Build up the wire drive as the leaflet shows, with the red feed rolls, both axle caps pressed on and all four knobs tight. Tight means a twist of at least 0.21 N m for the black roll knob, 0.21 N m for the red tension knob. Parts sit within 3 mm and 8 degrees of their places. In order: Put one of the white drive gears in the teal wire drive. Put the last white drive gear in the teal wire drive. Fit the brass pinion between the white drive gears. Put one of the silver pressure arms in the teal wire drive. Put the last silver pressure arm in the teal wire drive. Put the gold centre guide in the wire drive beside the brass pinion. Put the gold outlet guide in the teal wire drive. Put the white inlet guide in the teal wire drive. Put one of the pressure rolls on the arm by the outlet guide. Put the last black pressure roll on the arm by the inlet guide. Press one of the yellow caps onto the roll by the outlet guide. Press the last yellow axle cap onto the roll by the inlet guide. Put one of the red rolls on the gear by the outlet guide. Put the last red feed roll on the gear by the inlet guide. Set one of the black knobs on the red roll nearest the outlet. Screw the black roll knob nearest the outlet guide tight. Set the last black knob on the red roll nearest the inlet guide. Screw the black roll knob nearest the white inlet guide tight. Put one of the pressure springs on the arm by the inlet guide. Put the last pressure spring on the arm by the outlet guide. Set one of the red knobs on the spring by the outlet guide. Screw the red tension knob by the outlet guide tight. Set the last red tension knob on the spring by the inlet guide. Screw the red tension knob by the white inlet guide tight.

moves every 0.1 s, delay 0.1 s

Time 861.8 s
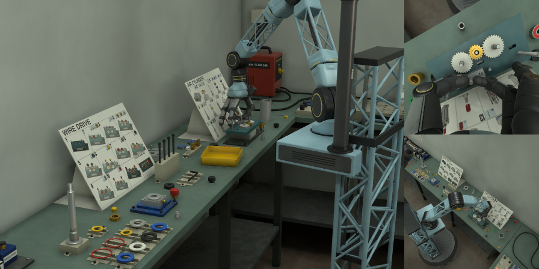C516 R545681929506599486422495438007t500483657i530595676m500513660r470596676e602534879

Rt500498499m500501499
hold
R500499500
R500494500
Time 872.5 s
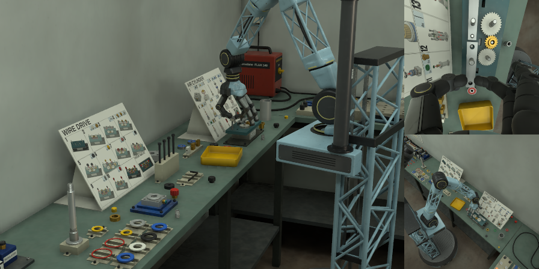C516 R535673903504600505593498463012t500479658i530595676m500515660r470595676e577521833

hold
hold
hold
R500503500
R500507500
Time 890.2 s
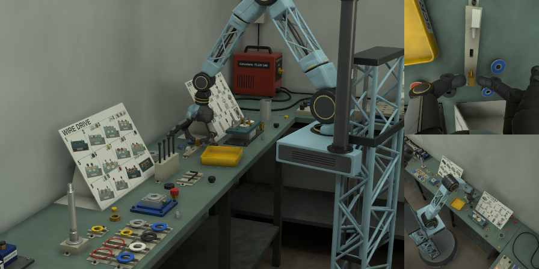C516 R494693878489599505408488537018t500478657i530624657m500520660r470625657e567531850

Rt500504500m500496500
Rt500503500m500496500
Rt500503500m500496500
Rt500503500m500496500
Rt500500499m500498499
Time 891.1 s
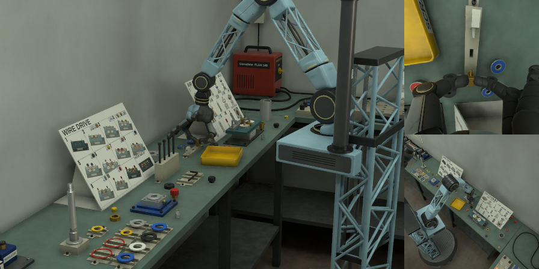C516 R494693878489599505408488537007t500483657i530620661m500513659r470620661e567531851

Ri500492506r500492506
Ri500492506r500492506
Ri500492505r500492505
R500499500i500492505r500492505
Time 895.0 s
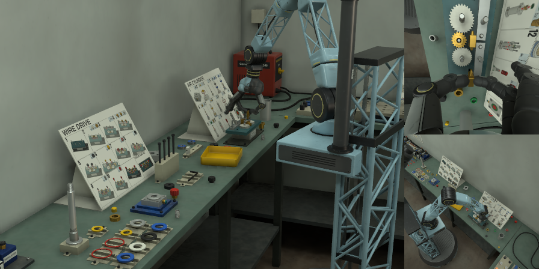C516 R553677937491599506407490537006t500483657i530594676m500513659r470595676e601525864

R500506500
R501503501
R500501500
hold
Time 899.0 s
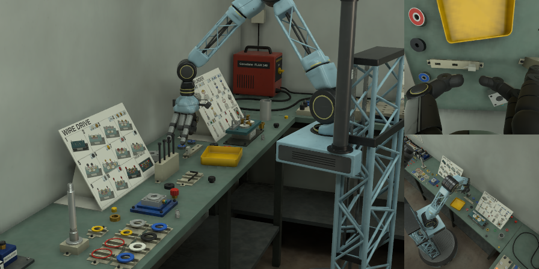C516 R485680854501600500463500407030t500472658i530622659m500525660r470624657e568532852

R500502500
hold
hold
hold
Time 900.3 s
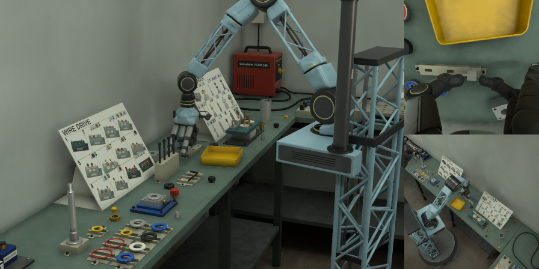C516 R485691854500600500463500407030t500472658i530622659m500525660r470624657e563536855

hold
R500500500t500502500i500503497m500498499
Rt500505500m500495499
Rm500495500
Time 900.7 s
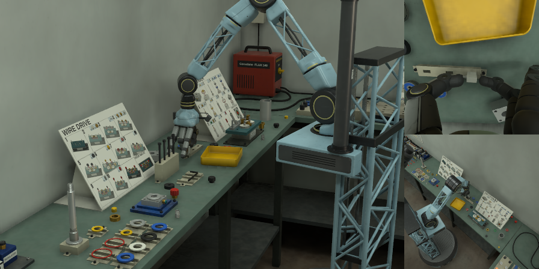C516 R485692854500600500463500407029t500473658i530622659m500524660r470624657e562537855

Rt500504500i500503497m500495500
Rt500503500m500495500
Rt500503500m500495500
Rt500499500m500499500
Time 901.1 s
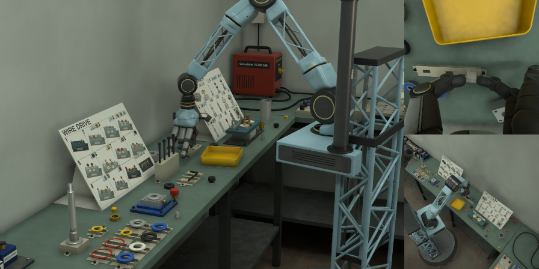C516 R485692854500600500463500407019t500477658i530621660m500519660r470624657e562537855

Rt500501498i500502498m500495497r500498502
Rt500504497i500498502m500490494r500493506
Rt500507496i500494505m500488493
Ri500492506m500490495r500492506
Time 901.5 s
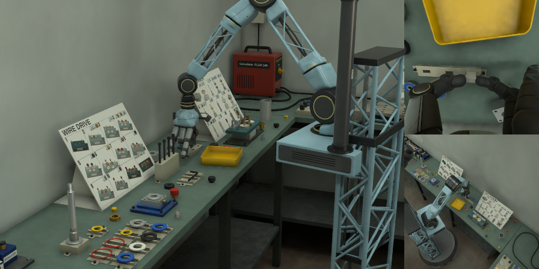C516 R485692854500600500463500407017t500477657i530619662m500517659r470621661e562537855

Rt500509496i500492506m500489495r500492506
Rt500508497i500494505r500492506
Rt500508497i500494504m500488495r500492505
Ri500496503r500492505
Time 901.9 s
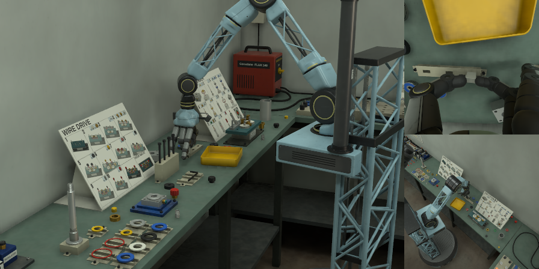C516 R485692854500600500463500407016t500478657i530612668m500517659r470613667e562537855

R500499500i500498501r500492505
R500495500r500492505
R501490501
R506484505
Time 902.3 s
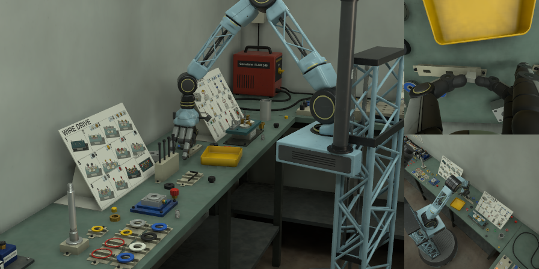C516 R485692854500600500463500407016t500478657i530605672m500517659r470603673e563536855

R512479510
R520473517
R528468522
R538468522
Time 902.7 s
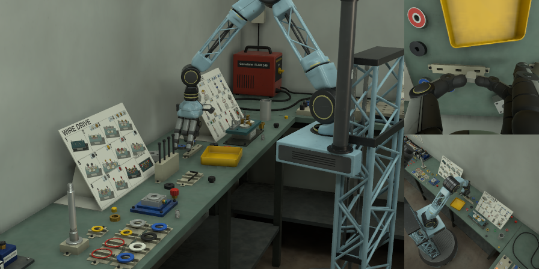C516 R491681859500600500463500407016t500478657i530603673m500517659r470600675e576528853

R546473519
R552483514
R556493513
R555499518
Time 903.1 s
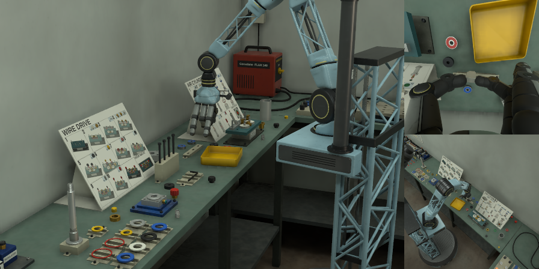C516 R512671867499600500463500407016t500478657i530603673m500517659r470600675e594519846

R552500527
R548500534
R544500538
R532500544
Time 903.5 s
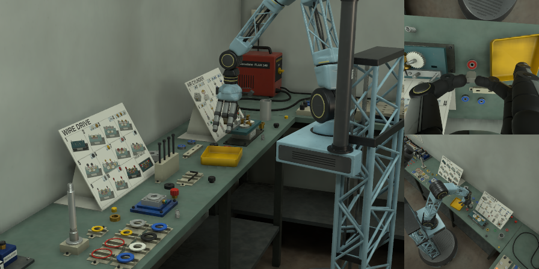C516 R535671879499600500463500407016t500478657i530603673m500517659r470600675e606516844

R518501548
R503504544
R494506533
R493509518
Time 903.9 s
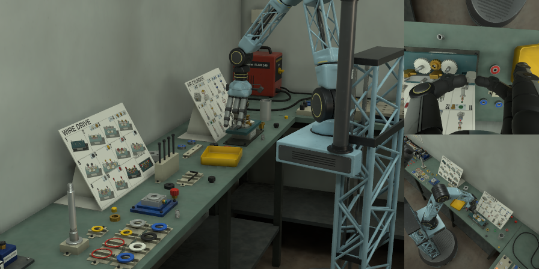C516 R541672897499600499463499407016t500478657i530603673m500517659r470600675e607518852

R497511505501500500500
R499508499
hold
hold
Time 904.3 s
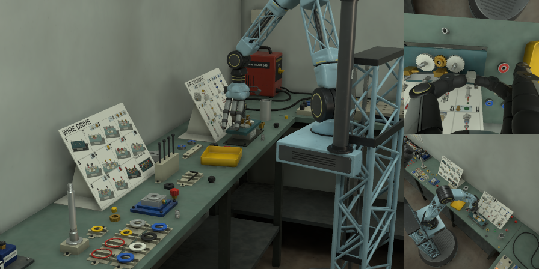C516 R539676901500600500463500407016t500478657i530603673m500517659r470600675e605521858

hold
hold
R499503499503500498500
R498506499506500496500
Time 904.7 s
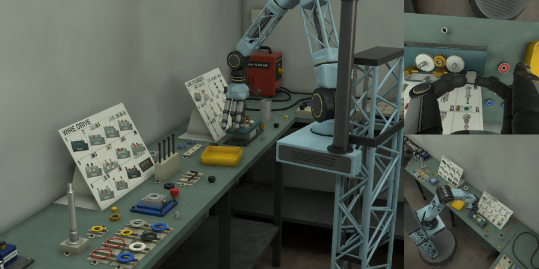C516 R539676901500600501463501407016t500478657i530603673m500517659r470600675e605521857

R497507499505500497500
R499506499
R501504500
hold
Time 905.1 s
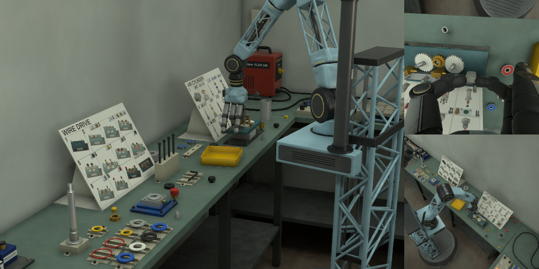C516 R539679901503600506463507407015t500478657i530603673m500516659r470600675e600522856

Rt500509496m500488494
hold
hold
R500502500
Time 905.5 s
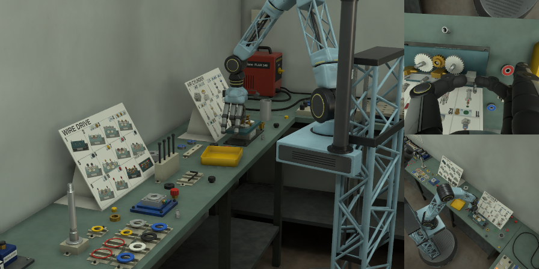C516 R539679901503600506463507407015t500479658i530603673m500516660r470600675e600522857

R500504500t500506497i500504498m500490495
R500504500t500502499i500501499m500496499
Rt500499500i500499500m500499500
R500503500i500499501m500501500
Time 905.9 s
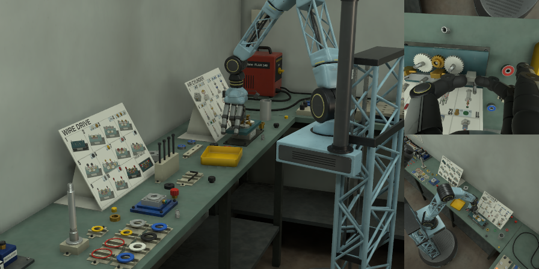C516 R539679901503600506463507407015t500478657i530603673m500517660r470600675e600522857

Rt500498501
Rm500502500
Rt500497501i500502499m500503500r500503498
Rm500503500
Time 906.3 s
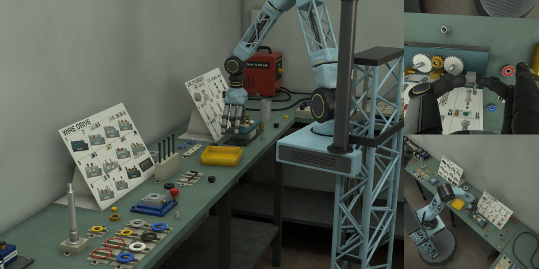C516 R539680901503600506463507407019t500477657i530604673m500519660r470600675e600522857

R500499500t500497500m500503500
R500493500t500499500i500502499m500501500r500503499
R499486498t500499500i500509494m500502500r500512493
R494477488500495499500t500496500i500512492m500505500r500515490
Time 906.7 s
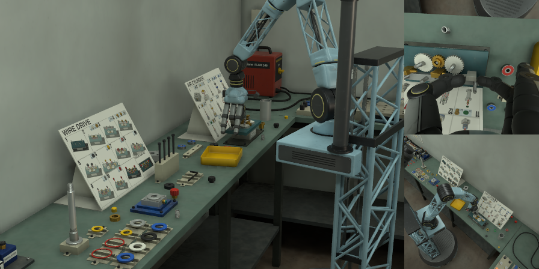C516 R539677901503600506463507407024t500474658i530607671m500522660r470607671e601521855

R488470477499489499500t500493500i500509493m500508500r500514489
R483466466499486499500t500490500i500511491m500510500r500510492
R479467457498483499500t500492501i500510492m500508500r500509492
R475475450498481498500
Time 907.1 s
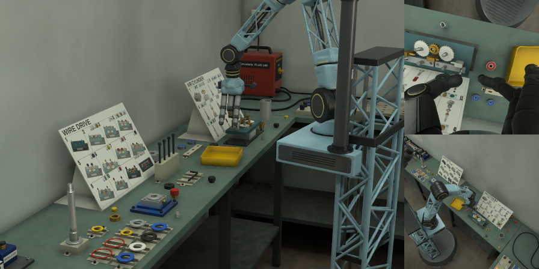C516 R532663886503600506483506402042t500466657i530621661m500531660r470619662e604516842

R473484447498480498500t500498500
R472492445498480498500r500505496
R472497443498480498500i500501499e489501498
R472500443498481498500
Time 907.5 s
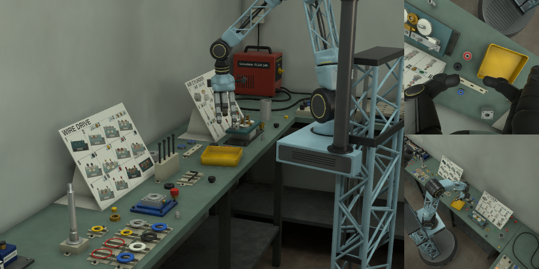C516 R520658862505600506514505401046t500464657i530624658m500533660r470621660e602514836

R472501444498482498500r500504496
R471501444499482498500
R471500444499481498500
R472500444498481499500r500504496
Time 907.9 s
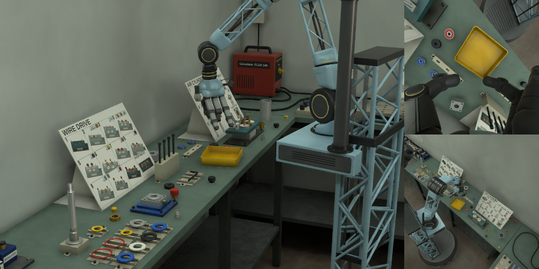C516 R509659841507600506538503407046t500464657i530625657m500533660r470622660e595516837

R473500444498482499500
R472500444499482498500
R471500444500482498500
R472501443500482499500
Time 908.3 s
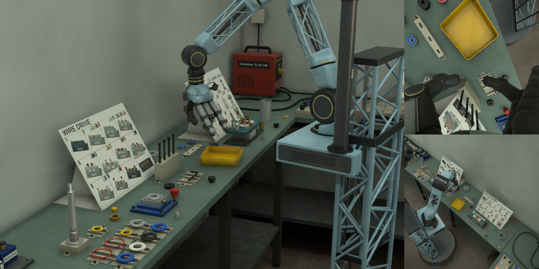C516 R495658813508599508565500424046t500464657i530625657m500533660r470622660e578522838

R473500443500482499500
R472500444500481498500
R472501444500481498500
R472501444500482499500
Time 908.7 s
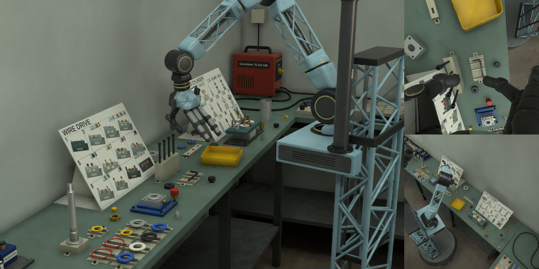C516 R483659788509599511584498446046t500464657i530625657m500533660r470622660e560530835

R473501444500482499500
R475510448500483499500
R478522455500485499500
R487540474500491500500
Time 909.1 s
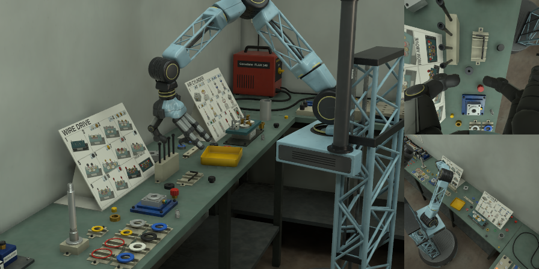C516 R472663765509599513595496469046t500464657i530625657m500533660r470622660e541542827

R496554492
R500552501e478523501
R501543501
R501530501
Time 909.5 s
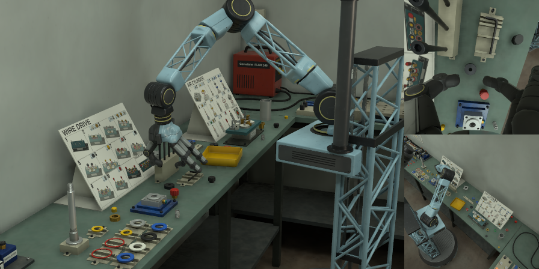C516 R470682763508599514596496471046t500464657i530625657m500533660r470622659e532550825

R501518501
R501508502
hold
hold
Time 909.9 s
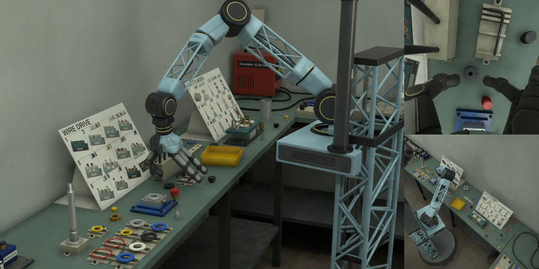C516 R471690763508599514596496471046t500464657i530625657m500533660r470622659e529554825

hold
R500500500
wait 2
R500504500
R500509500
R500514500
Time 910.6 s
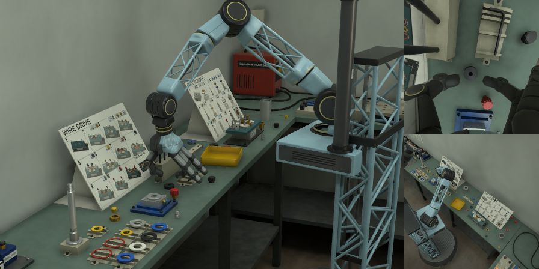C516 R471690763508599513596497471046t500464657i530625657m500533660r470622659e528555824

R501517500
R501517500
R500514500
R500511500
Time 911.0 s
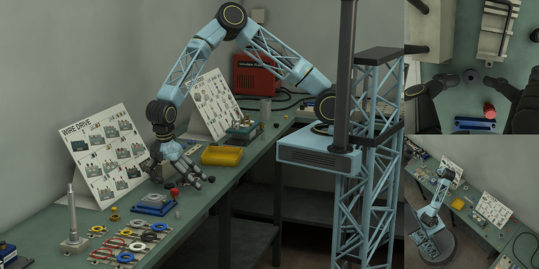C516 R471698763508599514596496471046t500464657i530625657m500533660r470622659e525559823

R500509501
hold
R501504500t500503501m500498500r500503497
Rt500506502m500496501
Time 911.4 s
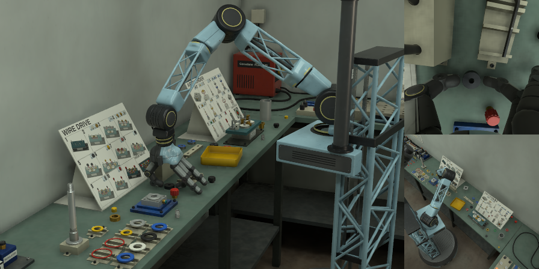C516 R471700763507599513596497471045t500465656i530625657m500534659r470622659e524560823

hold
Rm500496501
Rt500503501m500495500
hold
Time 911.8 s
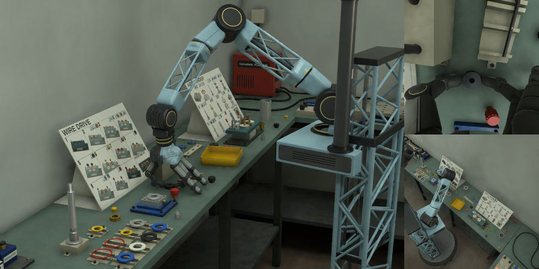C516 R471700763507599513596497471037t500470657i530625657m500530660r470622660e524560823

Rt500499500m500498499
Rt500502499i500496503m500494498r500500499
Rt500505498i500493506m500489496r500496503
Rt500507498i500493506m500488495r500492506
Rt500508499i500492506m500488496r500491507
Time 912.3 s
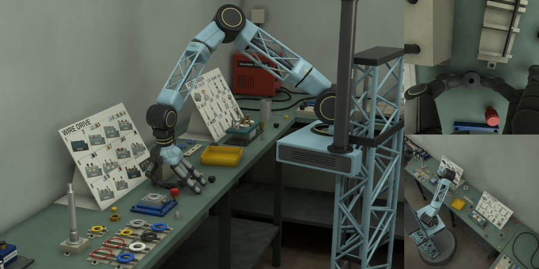C516 R471700763508599513596496471033t500470656i530619662m500526659r470620661e524560823

Ri500492506r500490508
Ri500492506m500488496r500491507
Ri500492505r500491507
Ri500492505
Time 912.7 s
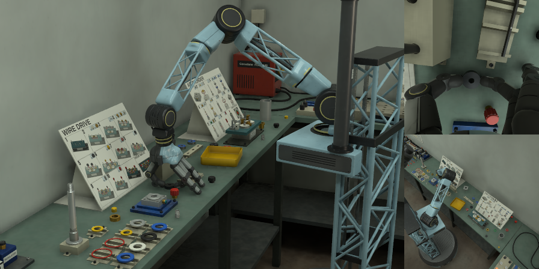C516 R471700763509599512596495471032t500471656i530611668m500527659r470617663e524560824

R500503501i500492505
R500499501i500492505
R500492501
R499479501
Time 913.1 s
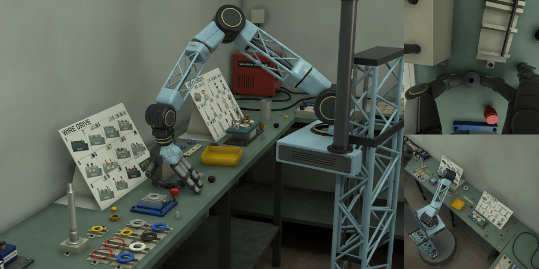C516 R471699763509599513596495471032t500471658i530601674m500526659r470612667e525559824

R500465501i500498501m500490496r500495503
R501451500t500505498m500494498
R500443500m500493498
R501444501t500506497m500491497r500497502
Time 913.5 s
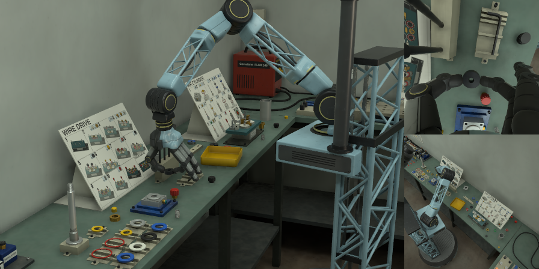C516 R471679763507599513596497471033t500471658i530599675m500527660r470607671e534549825

R504451504500502500500t500507497i500499500m500489496r500495503
R509466509500511499500t500508497m500488495e521482507
R516480515500521499500i500499500r500498501e520484508
R521492521500528500500t500510496i500498501m500486494r500498501
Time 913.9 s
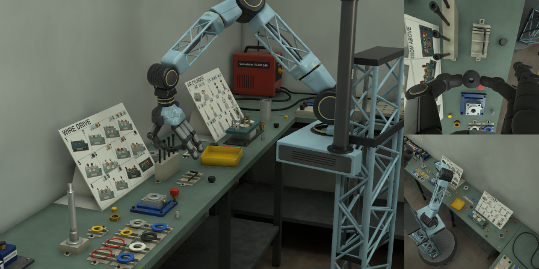C516 R474664766509599512592497460032t500471658i530598675m500526660r470603673e542542827

R525497525500532500500i500497501
R527499527500533499500
R526499527500532499500
R526499527500532500500
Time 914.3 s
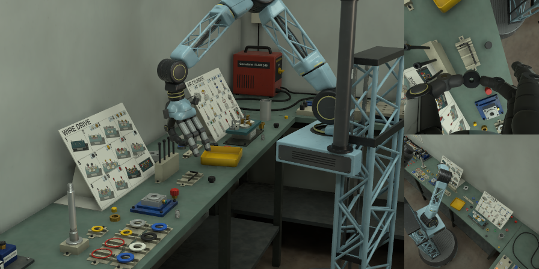C516 R486663778514599506558497419032t500471658i530595676m500526660r470602674e556531830

R525499528500532500500
R524500529500532499500
R523500530500532499500
R521499531500532500500m500487495r500498501
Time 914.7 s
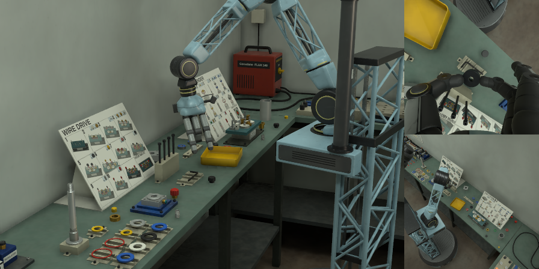C516 R497663790515599499512497401030t500472658i530595676m500525659r470602674e570523830

R520499532500532500500
R519500532500532499500
R518500533500532499500
R516499533500532499500
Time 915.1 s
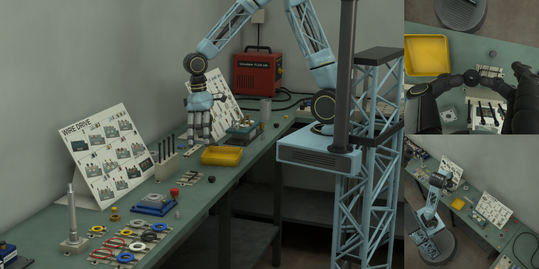C516 R505663804513599492463497407030t500472658i530595676m500525660r470600674e581518829

R516499534500531499500
R516499535501531500500
R516500535501532500500
R516499534500532500500
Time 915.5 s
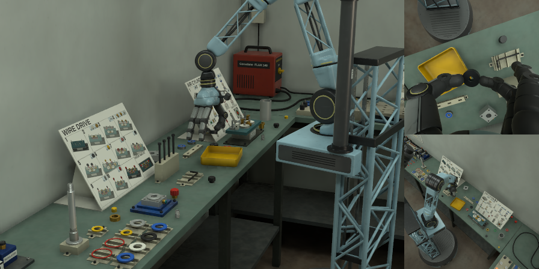C516 R511663818508599488427498431030t500472658i530595676m500525660r470600675e589515828

R516500534500532499500
R516500534501532499500
R516499534501532500500
R516499534501532500500
